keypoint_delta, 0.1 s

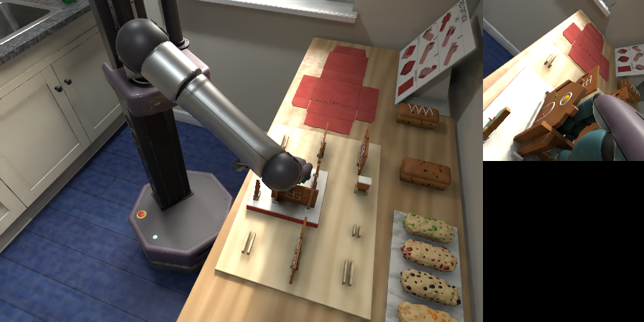R 116 670 509, 11 99 1, 33 -5 94, 3, tips 15 38 124, 24 56 125, 6 57 125, -10 41 61, -22 40 55. Base. Camera 1612, -1 74 67, 100 1 0

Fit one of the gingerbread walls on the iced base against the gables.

R500501500502500504499501495t501508498i499497499m500497499r499501498l500500499
